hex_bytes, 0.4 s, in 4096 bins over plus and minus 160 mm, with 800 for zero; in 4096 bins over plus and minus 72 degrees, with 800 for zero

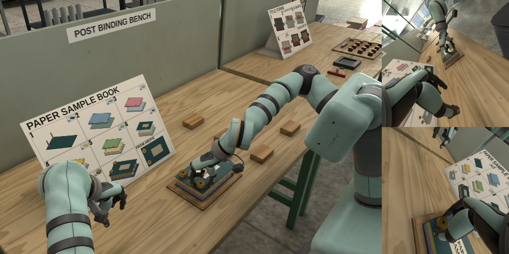R 37 648 686, 1 100 1, -99 1 12, 18, tips 13 18 104, 12 60 105, 6 37 58. L -173 582 511, 0 100 1, -44 1 -90, 29, tips 12 -11 105, 13 -67 105, 5 -37 62. Base. Camera 711, 1 55 84, 100 -1 0

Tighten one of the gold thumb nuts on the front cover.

7F77FA8027FA7FE2C4C5A7F28048008008138018007FE814800800800800800800A44800800800800800800800800800800800800
